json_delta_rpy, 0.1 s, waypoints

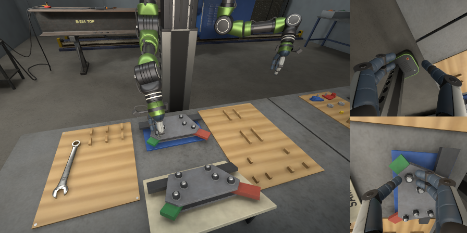R 566 -291 59, -3 0 -100, -99 -16 3, 28, tips 0 -23 145, 12 22 146, -12 22 146. L 349 452 164, -1 0 -100, 83 -56 0, 55, tips 0 37 146, 12 -35 146, -12 -36 146. Base. Camera 1049 -374 537, -73 24 -63, 29 96 4

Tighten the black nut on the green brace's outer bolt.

{"right": {"position": {"x": -0.1, "y": 3.5, "z": -1.2}, "rotation": {"roll": -0.5, "pitch": -0.1, "yaw": 2.3}, "grip": 0.17, "thumb": {"thumb_x": 0.0, "thumb_y": 3.4, "thumb_z": -1.0}, "index": {"index_x": 0.0, "index_y": -4.7, "index_z": -0.5}, "middle": {"middle_x": 0.0, "middle_y": -4.2, "middle_z": -0.5}}, "left": {"position": {"x": -0.3, "y": 0.0, "z": 0.1}, "index": {"index_x": 0.0, "index_y": -0.3, "index_z": 0.0}, "middle": {"middle_x": 0.0, "middle_y": -0.1, "middle_z": -0.1}}, "base": {"forward": 0.4, "left": 0.0, "turn_left": 0.0}}
